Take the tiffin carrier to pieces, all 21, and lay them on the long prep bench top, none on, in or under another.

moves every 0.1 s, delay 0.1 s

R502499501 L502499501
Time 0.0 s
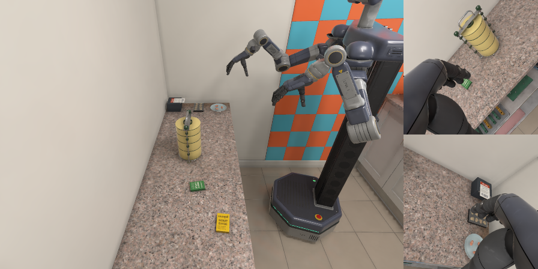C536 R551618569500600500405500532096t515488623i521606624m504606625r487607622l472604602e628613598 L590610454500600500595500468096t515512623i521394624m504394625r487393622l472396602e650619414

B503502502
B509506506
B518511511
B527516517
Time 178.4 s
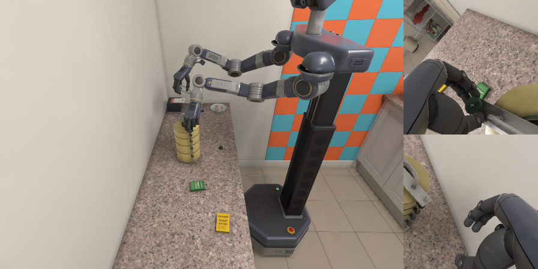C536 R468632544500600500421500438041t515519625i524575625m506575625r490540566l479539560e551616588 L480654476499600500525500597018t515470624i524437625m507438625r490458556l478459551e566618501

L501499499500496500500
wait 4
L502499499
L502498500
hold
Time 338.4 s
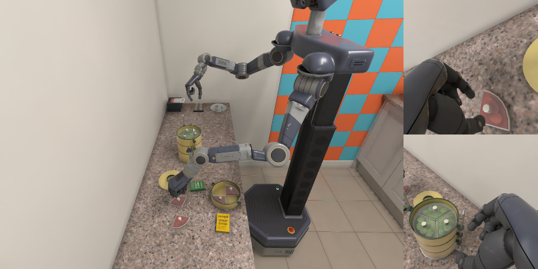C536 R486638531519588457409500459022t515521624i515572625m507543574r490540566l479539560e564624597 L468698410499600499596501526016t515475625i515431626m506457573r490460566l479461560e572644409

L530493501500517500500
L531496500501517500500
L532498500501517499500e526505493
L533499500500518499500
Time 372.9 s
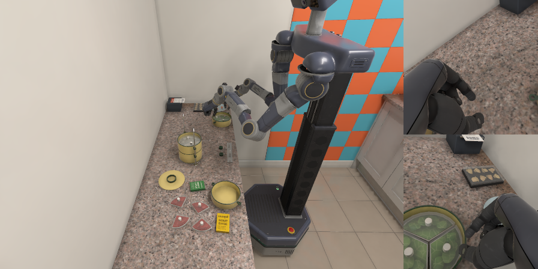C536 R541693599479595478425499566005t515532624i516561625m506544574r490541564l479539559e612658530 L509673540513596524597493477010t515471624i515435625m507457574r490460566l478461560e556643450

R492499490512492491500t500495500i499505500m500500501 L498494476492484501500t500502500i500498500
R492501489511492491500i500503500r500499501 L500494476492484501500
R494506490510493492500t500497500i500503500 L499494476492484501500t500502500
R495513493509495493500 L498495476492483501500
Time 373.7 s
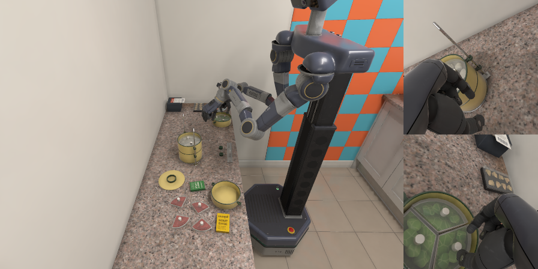C536 R536699594500600500415500553015t515525624i515568625m506544575r490540566l479539560e615658529 L505669519501600506597497526015t515474624i515432625m507457574r490460566l478461560e554642452

R501500499500500500500 L473499476496491501500e490491495
R501499499 L472501481e492492495
L471503485
L471503487
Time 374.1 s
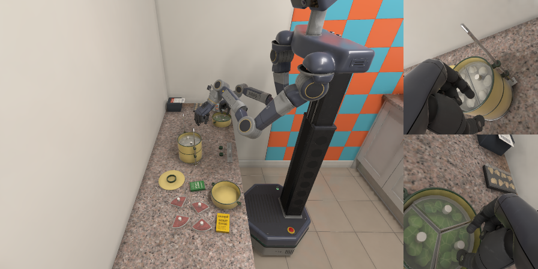C536 R536701594500600500415500552015t515525624i515568625m506544575r490540566l479539560e615658529 L492669508500600500592500538016t515475624i515431625m507457574r490460566l478461560e550637449

L472503488
L472502488
L475506488
L481513490
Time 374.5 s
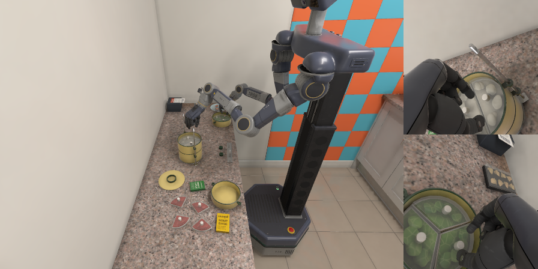C536 R536701594500600500415500552015t515525624i515568625m506544575r490540566l479539560e615658529 L480670503500600500592500538016t515475624i515431625m507457574r490460566l478461560e548635449

L488517494
L496518497
L500513499
L501505500
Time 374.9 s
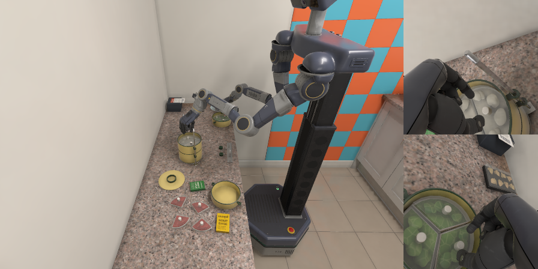C536 R536701594500600500415500552015t515525624i515568625m506544575r490540566l479539560e615658529 L474678501500600500592500538016t515475624i515431625m507457574r490460566l478461560e548635449

hold
hold
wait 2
L502499499
hold
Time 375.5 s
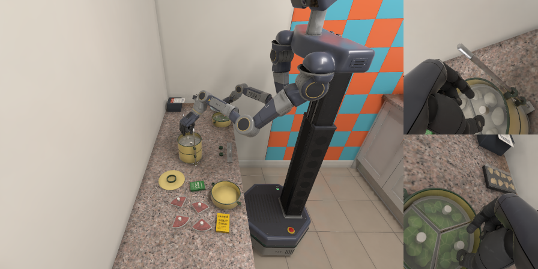C536 R536701594500600500415500552015t515525624i515568625m506544575r490540566l479539560e615658529 L474679501500600500593500538016t515475624i515431625m507457574r490460566l478461560e548635449

L502500499
hold
hold
hold
L501503500i500501500
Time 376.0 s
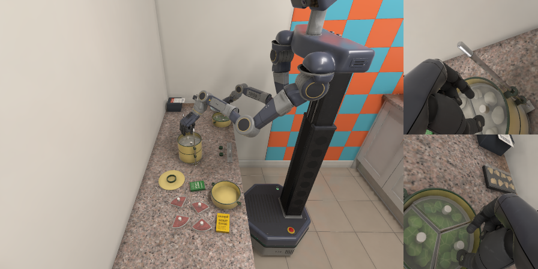C536 R536701594500600500415500552015t515525624i515568625m506544575r490540566l479539560e615658529 L474679501500600500592500538016t515475624i515431625m507457574r490460566l478461560e548636449

L501507500t500499500
L501510499t501494499i501505499m500500499r500500499l501500499
L501511499t500499500i500501500m499500500r500500501l501500500
L501510499r500500501
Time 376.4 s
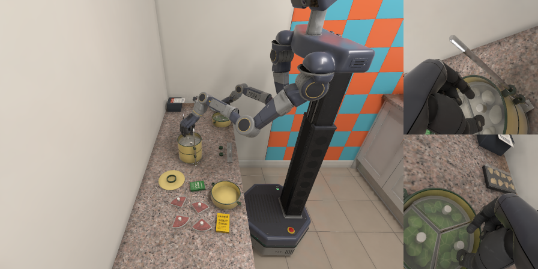C536 R536701594500600500415500552015t515525624i515568625m506544575r490540566l479539560e615658529 L474682501500600500592500538011t515472624i515434625m507457574r490460566l479461559e549637449

L501508500
L501504500
L501501499
hold
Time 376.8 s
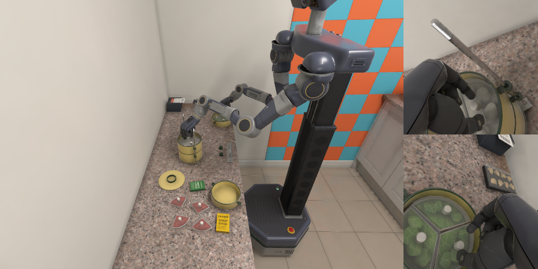C536 R536701594500600500415500552015t515525624i515568625m506544575r490540566l479539560e615658529 L474685501500600500593500538013t515473624i515433625m506457574r490460567l479461560e550637450

hold
Lt500496500i500504500
hold
Lt500495500i500505500
Lt500496500i500505500
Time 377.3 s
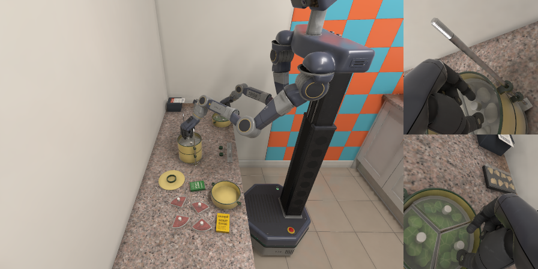C536 R536701594500600500415500552015t515525624i515568625m506544575r490540566l479539560e615658529 L474686501500600500592500538008t515470624i515436625m506457574r490460567l479461560e550637449

Lt500496500i500505500
Lt500496500i500505500
Lt500496500i501506500
Lt500499500i500502500
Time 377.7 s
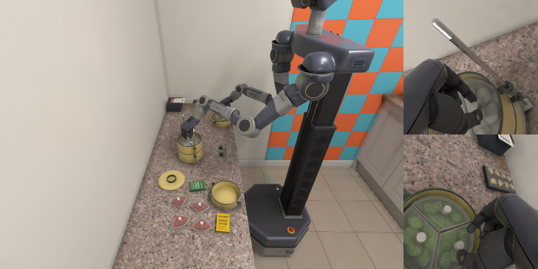C536 R536701594500600500415500552015t515525624i515568625m506544575r490540566l479539560e615658529 L474685501500600500592500538003t515466624i515440626m506457574r490460567l479461560e550637449

Lt501494498i502508497m501500499r500500499l500500499
Lt501488496i502514495m501500497r500500497l500500498
Lt502483494i503518493l501500497
Li503516493m500500497r500500497
Lt502485495i503515495m500500497r500500497l501500497
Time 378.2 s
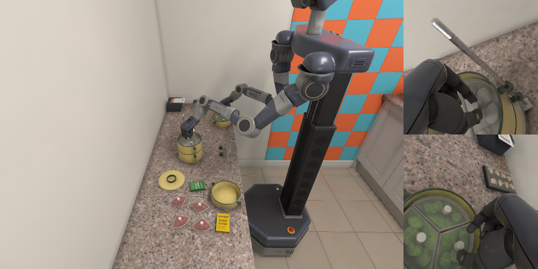C536 R536701594500600500415500552015t515525624i515568625m506544575r490540566l479539560e615658529 L474686501500600500592500538001t515465624i516442625m507457571r490460564l480461557e550637449

Lt501490497i501509497m500500497r500500497
Lt500492498i500508498m500500497r500500497l500500498
L501499500m500500497r500500497l500500498
L501493500t501492498m500500497e495496499
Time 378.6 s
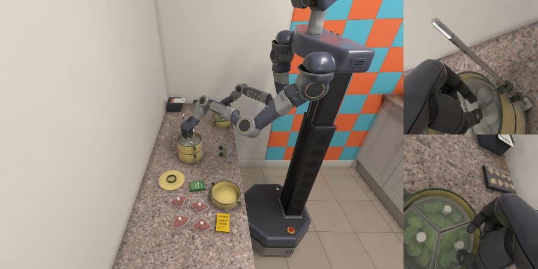C536 R536701594500600500415500552015t515525624i515568625m506544575r490540566l479539560e615658529 L474685501500600500592500538001t515465624i516442626m507456568r490460560l479461554e550637449

L501487500m500500497r500499498l500499498
L501483499t501491497m500500497r500499498
L501482500m500499498l500499499
L501482500t502490497i502510497r500499499l500499499
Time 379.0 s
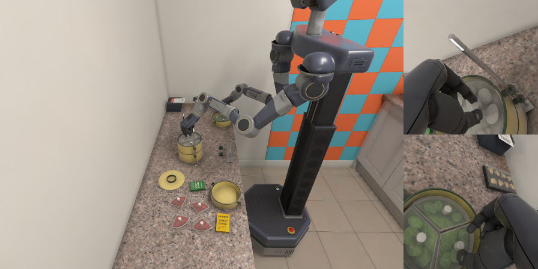C536 R536701594500600500415500552015t515525624i515568625m506544575r490540566l479539560e615658529 L474679501500600500592500538001t515465624i516442626m507456564r490459558l479460552e548636449

L500482500t501488497i502512496m500499499r499499499
L500482499t502487496i503514495l500499499
L501482499t502485495i503515494r500499499l500499499
L501484499t502483494i503517493
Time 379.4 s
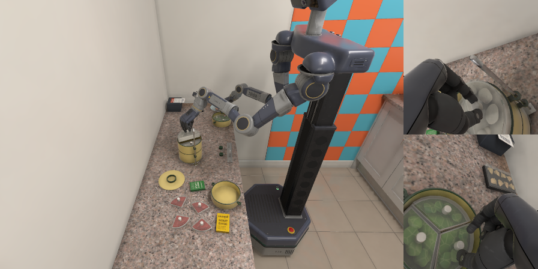C536 R536701594500600500415500552015t515525624i515568625m506544575r490540566l479539560e615658529 L474672501500600500592500538001t515465624i517442626m507455563r490458557l478459551e547634449

L501486499r500499499
L501491499
hold
L501499500
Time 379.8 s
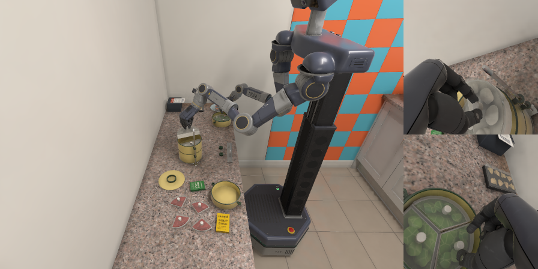C536 R536701594500600500415500552015t515525624i515568625m506544575r490540566l479539560e615658529 L474668501500600500592500538001t515465624i518442626m507455563r490457556l478458551e546633449

hold
L502499500
L508499502t503483494
L516499505
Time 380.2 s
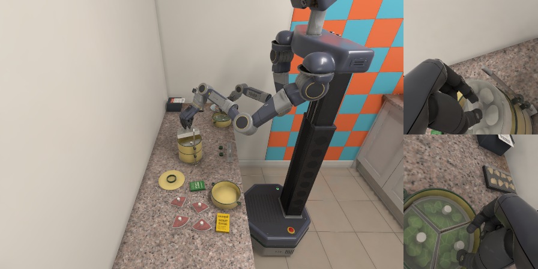C536 R536701594500600500415500552015t515525624i515568625m506544575r490540566l479539560e615658529 L475669501500600500592500538001t515465624i518442626m507455563r490457556l478458551e546633449

L523499509
L528500511e505506502
L530500512e505505502
L530499512
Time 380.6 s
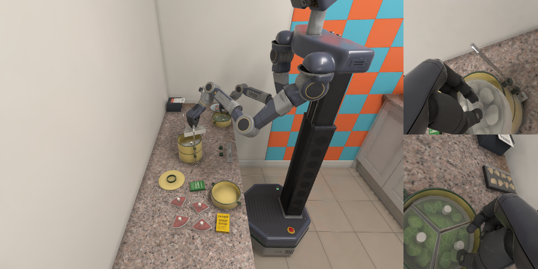C536 R536701594500600500415500552015t515525624i515568625m506544575r490540566l479539560e615658529 L486669506499600500592500538001t515465624i518442626m507455563r490457556l478458551e549636449

L531498511
L531498511t504483493
L530499511
L531500511
